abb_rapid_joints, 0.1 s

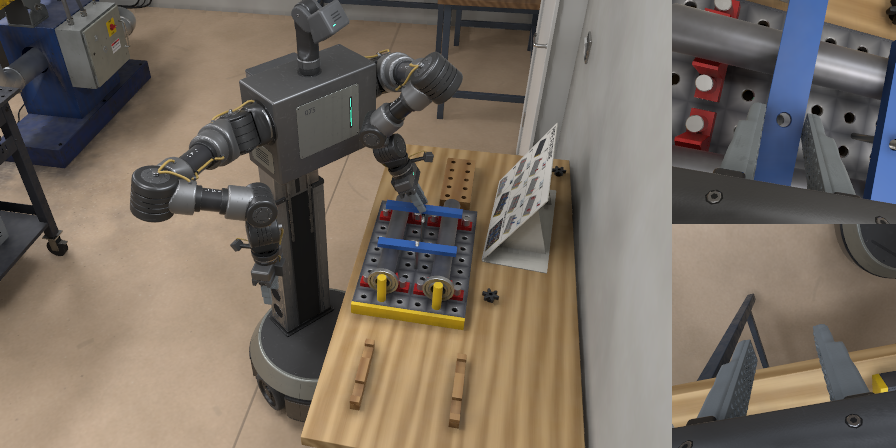R joints 113 61 -122 133 -74 0 119, 376 -384 1017, 0 0 -100, -63 77 0, 46. L joints 118 -14 -125 143 -72 -10 99, 369 152 1030, 38 30 -87, 64 -77 1, 30. Torso joints 814. Base. Camera 1458 -952 2238, -62 45 -64, 61 79 -3
T_ROB_R: MoveAbsJ [113.2,61.4,-122.0,132.9,-74.2,0.2,119.2], vmax, fine, tool0;
T_ROB_R: g_MoveTo 45.6;
T_ROB_L: MoveAbsJ [117.5,-13.8,-124.8,143.5,-72.4,-9.7,98.7], vmax, fine, tool0;
T_ROB_L: g_MoveTo 29.5;
Set_torso [814.4];
Set_base [0.0,0.0,0.0];

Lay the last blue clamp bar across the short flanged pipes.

T_ROB_R: MoveAbsJ [113.3,61.4,-122.0,133.1,-74.2,0.2,119.2], vmax, fine, tool0;
T_ROB_L: MoveAbsJ [117.3,-14.6,-124.7,143.9,-72.4,-9.9,100.0], vmax, fine, tool0;
T_ROB_L: g_MoveTo 0.4;
Set_base [-0.2,0.0,0.0];
